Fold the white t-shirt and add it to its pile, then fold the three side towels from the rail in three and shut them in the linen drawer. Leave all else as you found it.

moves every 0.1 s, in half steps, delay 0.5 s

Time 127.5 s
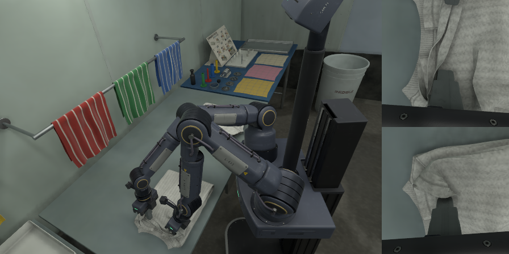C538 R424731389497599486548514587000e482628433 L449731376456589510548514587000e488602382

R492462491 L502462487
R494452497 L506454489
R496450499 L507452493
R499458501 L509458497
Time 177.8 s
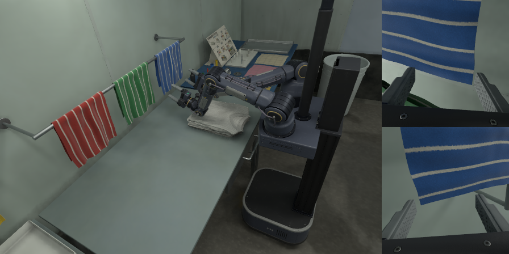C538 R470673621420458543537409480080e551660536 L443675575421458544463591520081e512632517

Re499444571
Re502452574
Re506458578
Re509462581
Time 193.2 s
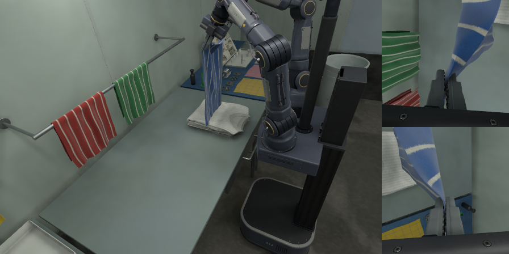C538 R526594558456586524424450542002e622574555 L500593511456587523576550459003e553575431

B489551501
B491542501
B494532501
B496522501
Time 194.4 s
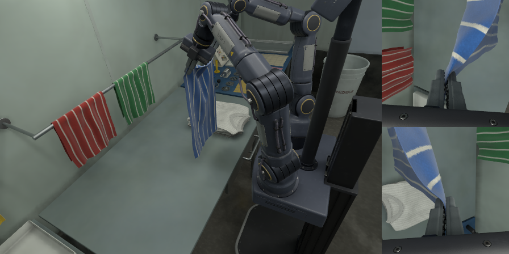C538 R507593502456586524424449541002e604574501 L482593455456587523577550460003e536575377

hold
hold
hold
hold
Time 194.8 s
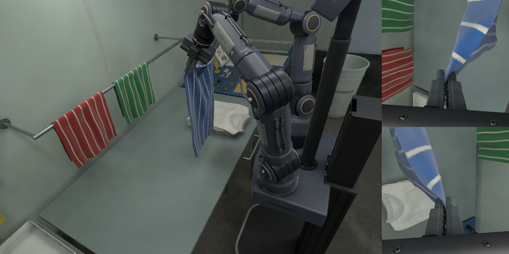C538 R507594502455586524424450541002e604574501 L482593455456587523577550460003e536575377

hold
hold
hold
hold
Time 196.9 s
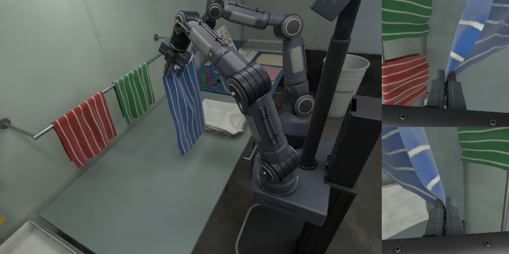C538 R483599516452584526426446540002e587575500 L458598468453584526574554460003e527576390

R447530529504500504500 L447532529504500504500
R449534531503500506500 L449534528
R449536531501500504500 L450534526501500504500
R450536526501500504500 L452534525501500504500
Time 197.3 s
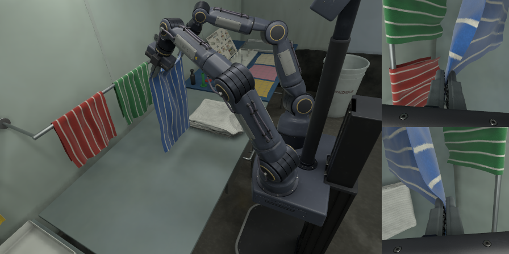C538 R469603525450582527428443540002e574580501 L442603476450582527572557461003e519580401

R455536522 L459536521
R467536515503500503500 L470536515503500503500
R483536508 L486538508
R500534503 L500536500
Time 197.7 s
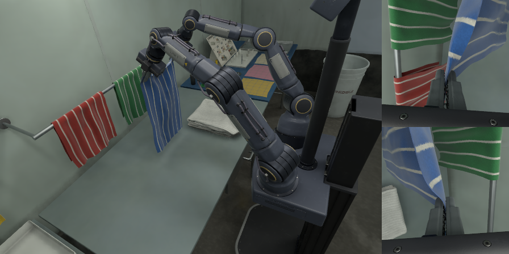C538 R459609531448581529429441539002e563585502 L432609481448581529571559461003e512586409

R514536494499500499500 L514534492500500500500
R526534486 L526534486499500499500
R531532481497500497500 L533530482497500497500
R537530478497500494500 L538530479497500494500
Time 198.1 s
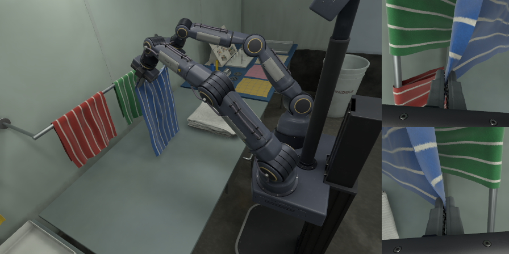C538 R448618536447579530431439538002e555592504 L422618486447579529570561462003e506591414

R541532476496500493500 L540530478497500494500
R543534475496500493500 L540532475496500493500
R545534475496500493500 L543532475496500493500
R547534474496500493500 L545536475496500493500
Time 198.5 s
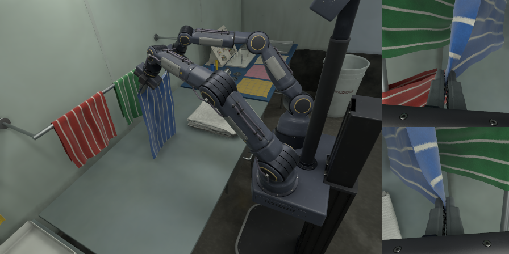C538 R451625535447580529430440538002e558589505 L425626485447580529570560462003e508589410

R550538474496500493500 L550542474496500493500
R550540474496500493500 L550542474496500493500
R554546472496500490500 L553542471494500491500
R555544471496500490500 L553540471494500491500
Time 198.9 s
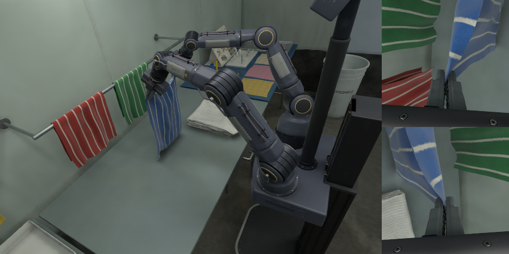C538 R458632530450582528428443540002e565585504 L432631481450582527572557460003e511585404

R555544471494500491500 L553542471496500490500
R555546471494500491500 L554546472496500490500
R554546472494500491500 L554548472496500490500
R553546471494500491500 L554548472494500491500
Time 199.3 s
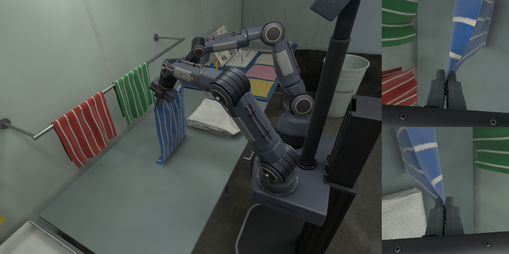C538 R469641525455586525425448542002e572581504 L442641475455586525575552459003e515582399

R553544471494500491500 L551546472494500491500
R551544472496500490500 L551542472494500491500
R551544472496500490500 L551544472494500491500
R550546471494500491500 L551544472496500493500
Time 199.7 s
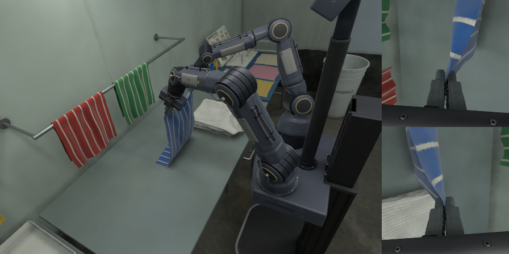C538 R478649520459589522423454543002e579579504 L451649470460589522578546457003e519580394

R550546471496500493500 L550546474497500491500
R548546472496500493500 L551548475497500491500
R548546472496500493500 L551550472494500491500
R550546474494500491500 L550550471496500493500
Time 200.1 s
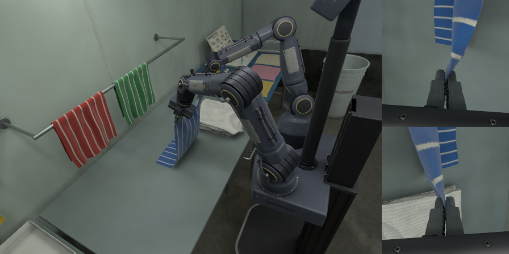C538 R490660513466592519420461545002e583578504 L463660464465592519581539456003e521578391

R553546474496500493500 L548550472496500493500
R550546474496500493500 L548548475496500493500
R550548471496500493500 L550548474496500493500
R546548472496500493500 L547544474497500494500
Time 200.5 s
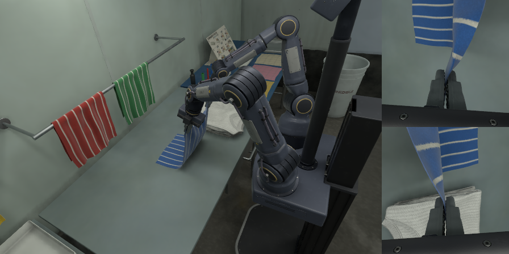C538 R498668508470594517418465545002e585577504 L472669459470594517582534455003e523578388

R543546475497500494500 L545544475497500494500
R543546478497500494500 L545542475497500494500
R543542478497500494500 L543540475497500494500
R543542478497500494500 L541538476497500494500
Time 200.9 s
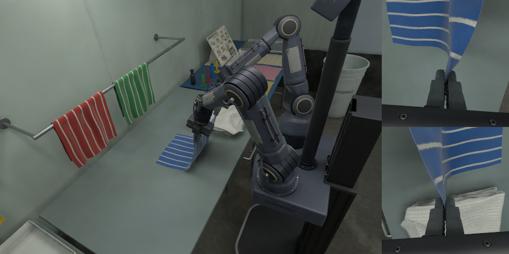C538 R510680502475596513416472547002e586576503 L483680453475596513584528454003e524577388

R540540478 L537538478
R538540479497498497500 L537540478497500497500
R540540478496500496500 L540542478499500496500
R538540479497500494500e473502476 L540540481497500494500
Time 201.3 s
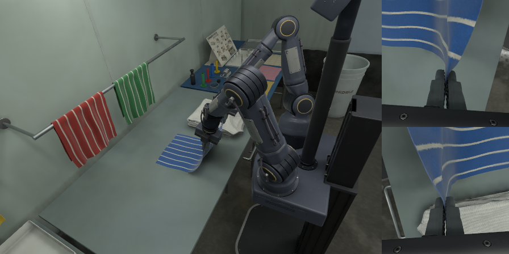C538 R518690497479597512415476547002e585577502 L492690448479597511585524454003e524577389

R536536482e472502471 L537536483
R530530485 L531530483
R518518490499500499500 L520516489499500499500
hold
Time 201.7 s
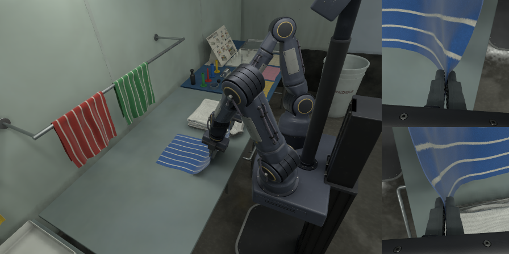C538 R526698493482598510414479547002e581577500 L500698444482598510586521453003e523578392

hold
hold
hold
hold
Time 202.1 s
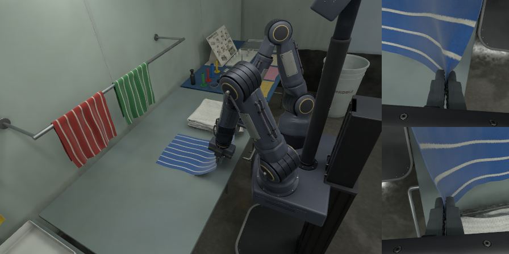C538 R532705490484598509414482547002e576578495 L506705441484598509586518453003e522578399

hold
R500500500
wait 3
R506502494 L506504497
R510506493 L509508494
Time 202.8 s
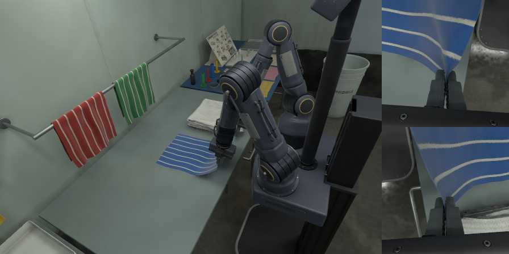C538 R533706490485598509414482548002e575578495 L507705440484598508586518453003e522578399

L509508494
hold
hold
hold
hold
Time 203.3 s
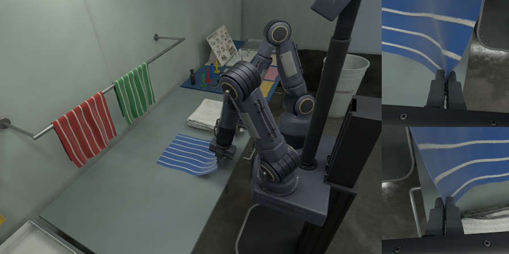C538 R533706489485598508414482547002e575578495 L507706440484598508586517453003e522578399

hold
L500498500
hold
hold
L501500499
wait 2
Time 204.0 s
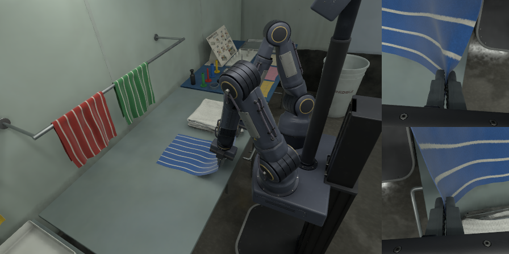C538 R534707489485598509414482548002e574578494 L508707439484598508586517453003e522579401

R499500501499500499500 L499498501499500499500
R493498504497500497500 L493500504499500496500
R484498510497500494500 L486502508497500494500
R474498514496500493500 L479502513496502493500
R467498518494500489500 L472502514494502489500
R464498521493500487500 L469504517494500489500
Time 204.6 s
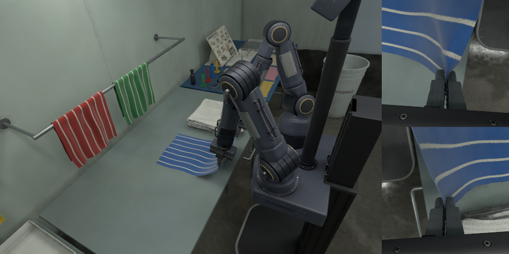C538 R534707489485598508414483547002e574578494 L507707439485598508586517453003e522579401

R460498522493500487500 L466504519493500487500
R462500524493500487500 L464506521493500487500
R462504521492500486500 L464508518493500484500
R463510519490500484500 L464512518493500484500
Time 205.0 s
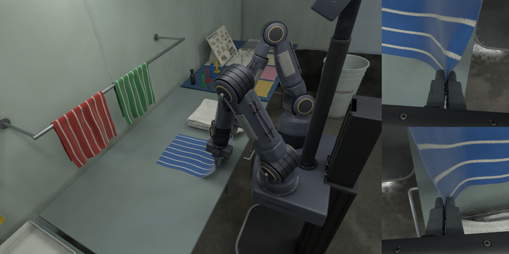C538 R530707491488599507413486548002e573580499 L504707441488599506587513452003e518581400

R466516519490500484500 L469516519492500483500
R469520519490500482500 L472518520490500482500
R467524521489500480500 L472520517489500480500
R466526519489500480500 L472520514489500480500
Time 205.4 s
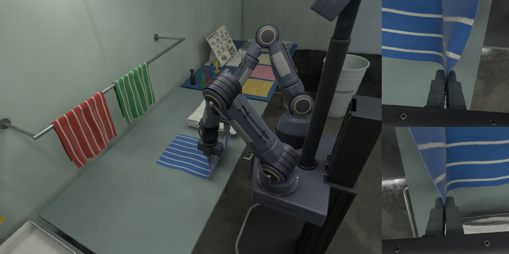C538 R521707496499600501412499548002e568584507 L496708446499600501587501452003e509585400

R466526519489502480500 L470522515489500480500
R467524518489500480500 L472522517489500480500
R470524518489500480500 L473522515487500481500
R473526515489500480500 L474524514487500481500
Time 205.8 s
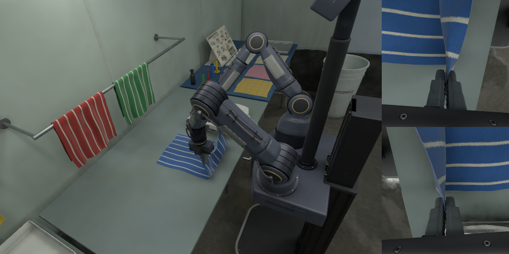C538 R514710500512599494413513548002e559592513 L489712450512599494587487452003e500594404

R474528514490500482500 L479526513489500480500
R474528514490500482500 L480528511490500482500
R474526514490500482500 L480526511490500482500
R477526514490500482500 L480526511489500483500
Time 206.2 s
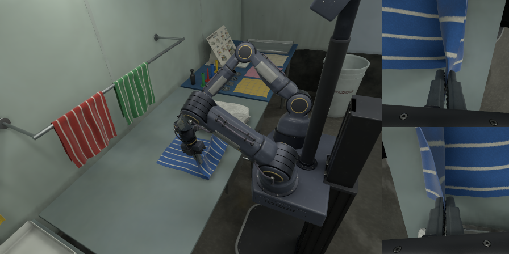C538 R507715504524596486416528546002e549604518 L483716453525596487584472453003e491604409

R479526513490500482500 L483524511489500483500
R482526510489500483500 L484524510490500484500
R483524508490500484500 L486522508493500484500
R486524508492500486500 L486522508492500486500
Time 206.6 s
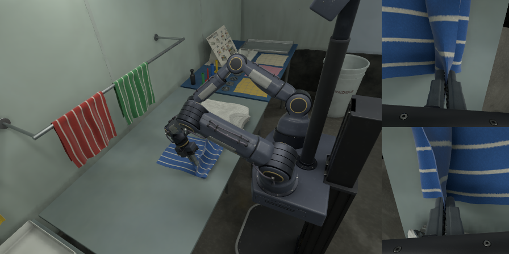C538 R501721507538590479421543544002e540618520 L478722456538590479579457456003e485617416

R487520507493500487500 L487518507493500487500
R491516506494500489500 L489516506493500490500
R496512501497500491500 L493510501496500493500
R500508500497500494500 L499506501497500494500
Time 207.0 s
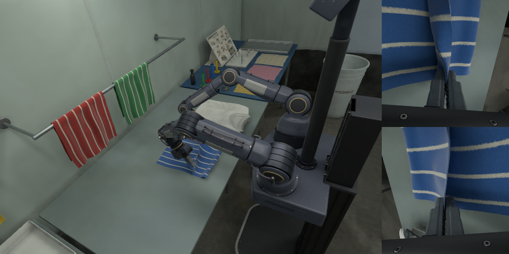C538 R496727510550582472428558539002e533634519 L474727458550582472572443460003e481631422

L500502500
R503500500
hold
hold
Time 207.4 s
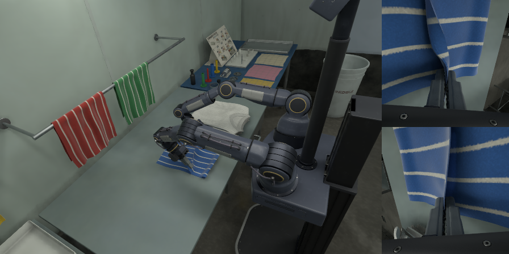C538 R493731512557576468433565537002e528650517 L471731460557576469567435463003e480643427

R501498499500500500514 L503498500500500500511
R501498499500500500512
hold
R504498499
hold
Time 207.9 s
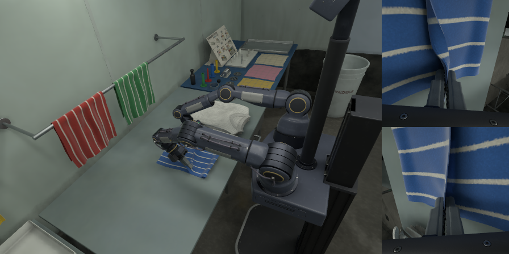C538 R492732512559574467435567536002e528655515 L470732460559574468565433464003e480647428

hold
hold
hold
R500498500501500501500 L499496499
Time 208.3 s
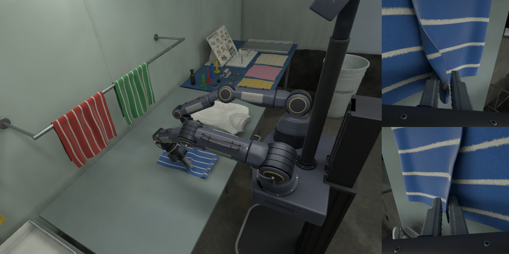C538 R492732512559574467435567536014e527655515 L470732460559574468565433464014e480647429

R496496501 L494494500500500503500
R490492504501500504500 L489490503501500504500
R486490506503500506500 L486488506503500506500
R479484507506500509500 L479484507504500507500
R476484507506500509500 L474484508506500509500
R473482510506500511500 L472482511506500511500
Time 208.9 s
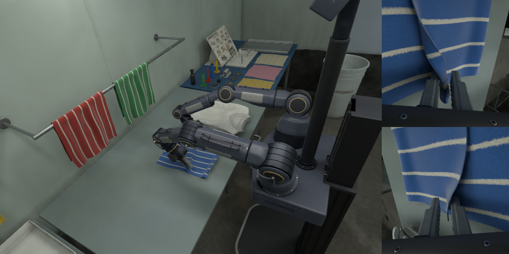C538 R492732512558574468435567536014e527655515 L470732460559574468565433464014e480647429

R473484512506500511500 L472484514506500511500
R469480517510500516500 L466482517510500516500
R464482518511500520500 L460482519511500520500
R460480522514500526500 L456480524512500524500
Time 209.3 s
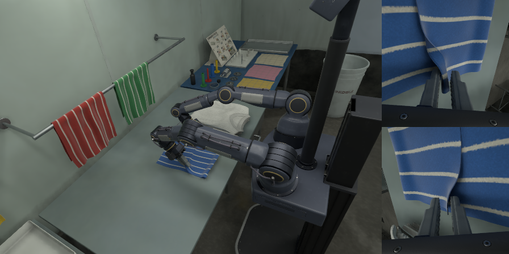C538 R488730513555578470432563538014e527656514 L466729461555577469568437463014e481646429

R460482525514500526500 L456482526514500526500
R474486517510500516500 L472488517510500518500
R490494507504500507500 L489494506
R501498499
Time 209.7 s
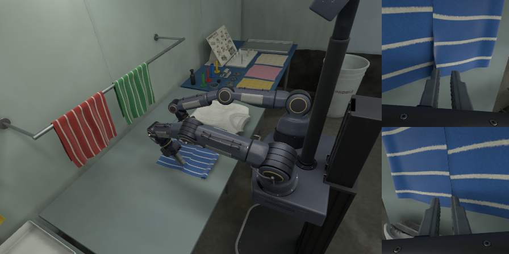C538 R481727517547584474427554541014e526656512 L459726465548584474573446459014e481644429

hold
hold
hold
hold
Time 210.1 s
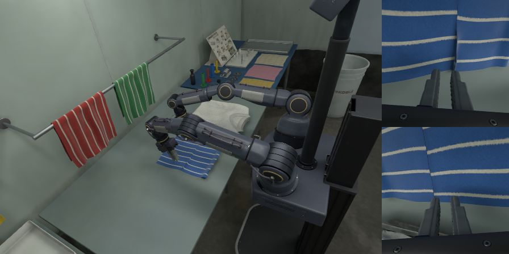C538 R474724521536591481420541544014e526649512 L451723469535592480580460456014e482639429

L504500499
R507500499
hold
R504498499 L503498497
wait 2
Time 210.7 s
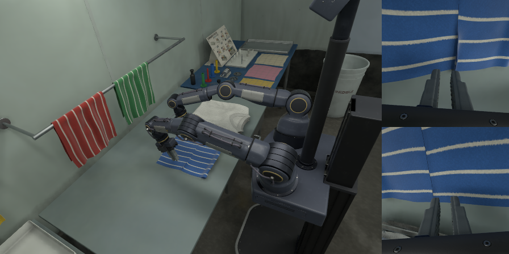C538 R474724521535592481420540544014e527649513 L451723469535592480580460456014e482639429

R484490510506500511520 L482492510507500510520
R464484521514500523500 L460486522514500523500
R453482529517500528500 L447484529517500528500
R452490528517498528500 L447488529515500530500
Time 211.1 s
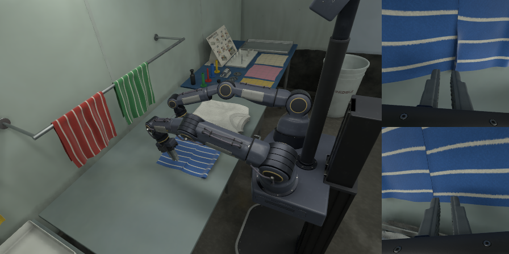C538 R474724521535592481420540544014e527648513 L451724469535592480580460456014e482639429

R450502529515500527500 L447500529515500527500
R452510528514500526500 L449508528514500526500
R457518525511500523500 L453516524511500523500
R469522519510500518500 L464520518510500518500
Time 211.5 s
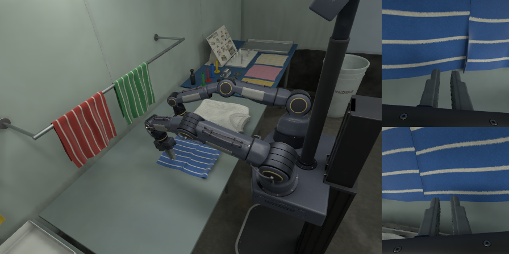C538 R469722523526596486416529547014e527645513 L446722472526596486584470454019e482637428

R481528513507500513500 L479526513507500513500
R490530507504500507500 L487530507504500507500
R496530501 L496530504
R499524499501500501500 L500528500501500501500
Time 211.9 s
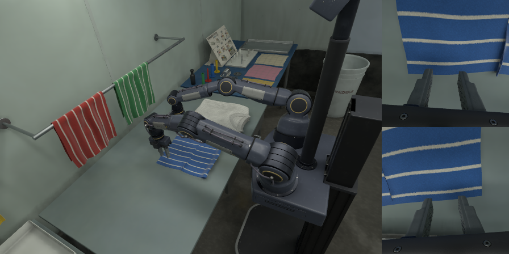C538 R458723529508600496413509548034e527643513 L434723477508600496587491452034e482636428

R500518497 L501518499
R503512497 L503510497
hold
L501500499
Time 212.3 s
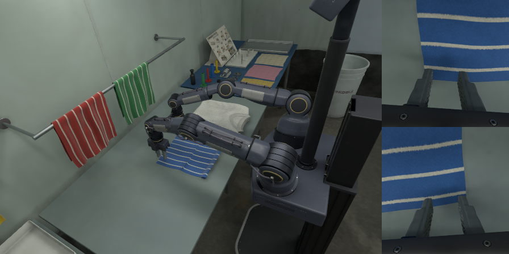C538 R454728532501600500412501548034e527647513 L430728480501600499588499452034e482639429

hold
hold
L503500497
R503504500 L501506496
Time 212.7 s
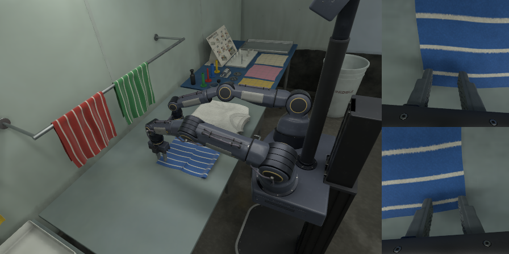C538 R453733532500600500412500548034e526651512 L430732480500600500588500452034e482642430

R504510501 L500512494
R504516501 L499518496
R503514503 L499518496
R504510501 L500514497
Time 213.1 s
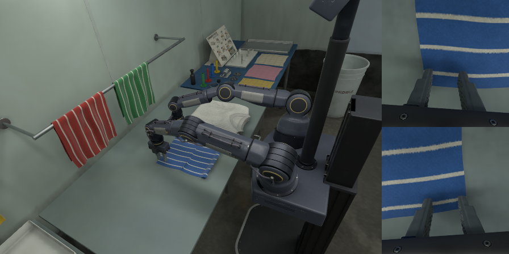C538 R453733532500600501412500548034e526651512 L430733480500600500588500452034e482642430

R504506499 L501508499
R504506499 L503508497
hold
L503506497
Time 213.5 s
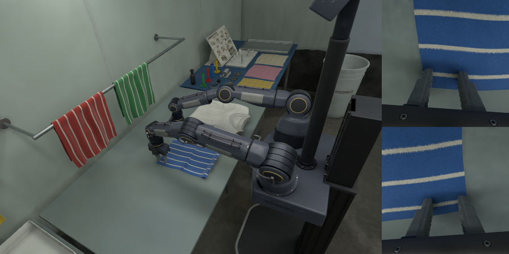C538 R453735532500600500412500548034e526653512 L429735480500600500588500452034e481644430

hold
hold
L503504497
hold
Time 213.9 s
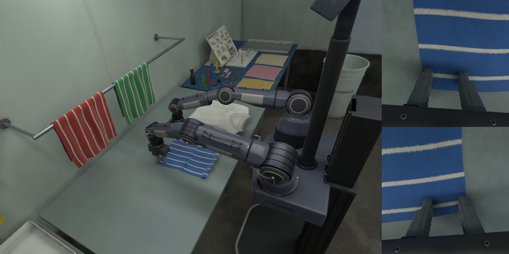C538 R453736532500600501412500548034e526655511 L429736479500600500588500452034e481646430

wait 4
R504504499500500500497 L503504497500500500497
hold
L503506497
L503506497500500500497
L503504497
R504504499500500500497 L503504497500500500497
R504506499
R504506499500500500497 L504506499500500500497
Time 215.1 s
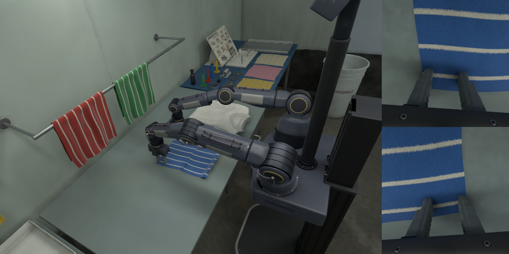C538 R453736532500600500412500548034e526655511 L429736479500600500588500452032e481645430

R504504499
R504504499500500500497 L504504499499500499497
hold
R504506499500500500497 L504506499500500500497
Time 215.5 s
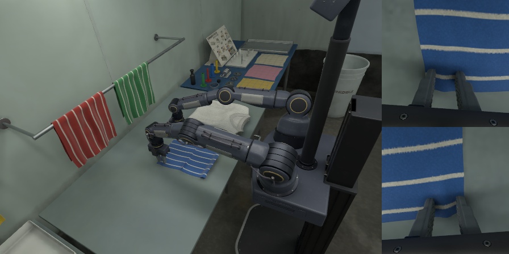C538 R453736532500600500412500548029e526655511 L429736479500600500588500452027e481645430

hold
R504504499500500500497 L504504499500500500497
hold
R504506499500500500497 L504506499499500499497
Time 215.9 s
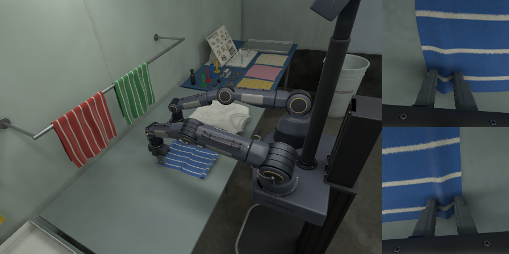C538 R453736532500600500412500548023e526655511 L429736479500600500588500452021e481645430

hold
R504504499500500500497 L504504499499500499497
hold
R506506497500500500497 L504506499500502500497
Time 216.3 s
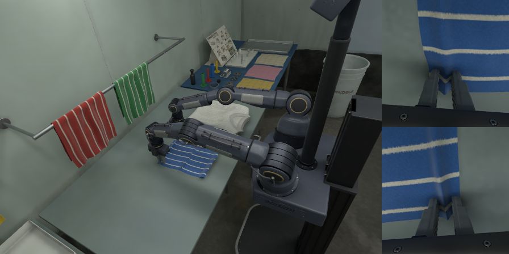C538 R453736532500600501413500548018e526655511 L429736479500600501588501452017e481645430

hold
R504504499500500500497 L506504497500500500497
hold
R504506499500500500497
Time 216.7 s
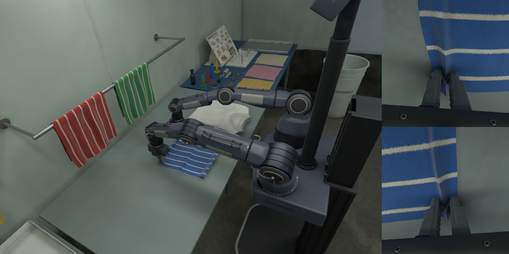C538 R453736532500600501413499549013e526655511 L428736479500600500588500452011e481646430

L504506499
hold
R504504499500500500507 L504506499499500499507
hold
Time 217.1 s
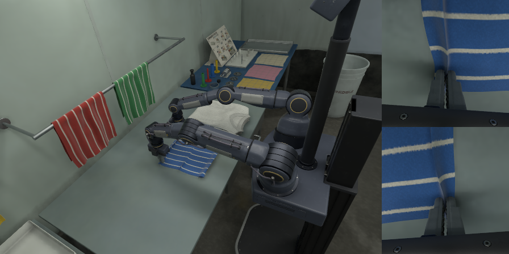C538 R453736532500600501413499549003e526655512 L429736479500600500587500451003e481646430

hold
R504506499 L504504499
hold
hold
